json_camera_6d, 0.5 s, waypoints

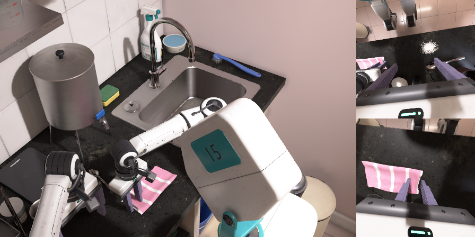R -144 278 1357, 4 69 72, -58 60 -55, 36. L -245 289 1068, 1 72 69, -55 58 -60, 128. Camera 1971, -1 -72 -69
{"right": {"position": [-0.144, 0.278, 1.357], "rotation": [0.812, 0.398, -0.428, -0.583, 0.600, -0.548], "gripper": 0.036}, "left": {"position": [-0.245, 0.289, 1.068], "rotation": [0.833, 0.375, -0.408, -0.554, 0.582, -0.596], "gripper": 0.128}}

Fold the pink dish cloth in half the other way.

{"right": {"position": [-0.141, 0.276, 1.363], "rotation": [0.812, 0.396, -0.428, -0.582, 0.608, -0.540], "gripper": 0.014}, "left": {"position": [-0.246, 0.289, 1.068], "rotation": [0.833, 0.375, -0.408, -0.554, 0.582, -0.596], "gripper": 0.128}}
